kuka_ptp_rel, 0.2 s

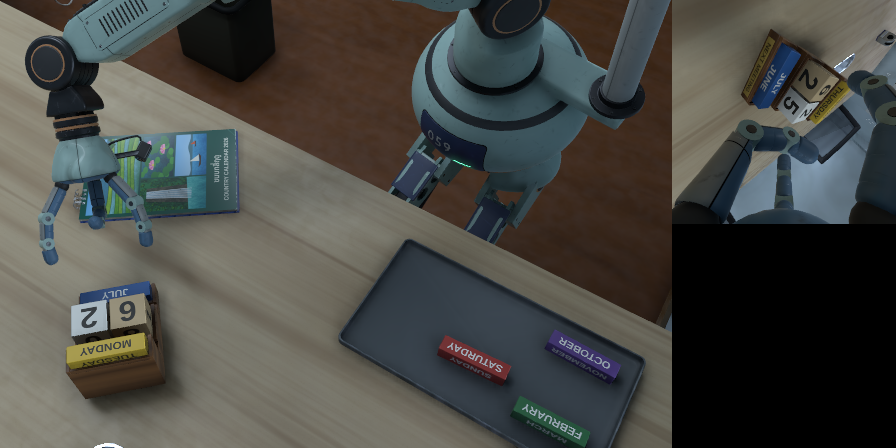R joints 31 50 59 56 70 -110, 640 -188 106, 41 59 -70, 40 57 72, 97, tips 0 24 108, 63 37 146, -63 36 147. Torso joints 155. Base. Camera 849 446 967, -43 -39 -82, -67 75 0

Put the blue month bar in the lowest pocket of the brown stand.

PTP_REL {A1 0.11, A2 -0.04, A3 -0.19, A4 -0.09, A5 0.22, A6 0.16}
GRIP(67.5)
SET_thumb({thumb_x 0.0, thumb_y -12.3, thumb_z 15.3})
SET_index({index_x -23.0, index_y -14.1, index_z 0.1})
SET_middle({middle_x 23.0, middle_y -13.1, middle_z 0.1})
